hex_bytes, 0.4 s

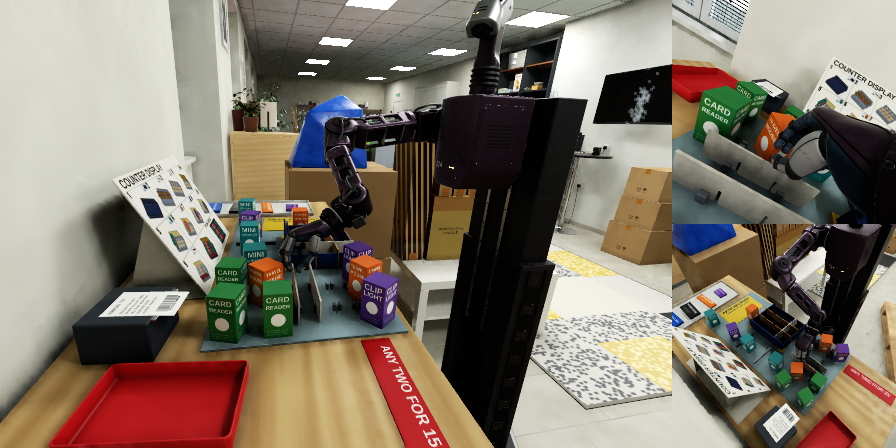R -75 304 632, -24 92 -31, -94 -30 -16, 7, tips 13 31 102, 19 50 104, 5 52 104, -8 33 54, -18 33 49. Base. Camera 386, 1 30 95, 100 -4 0

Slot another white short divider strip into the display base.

7F17EB843800800800CED7FA7FC80780680A8018007E87F580D8007FD7FF8007F3800800800
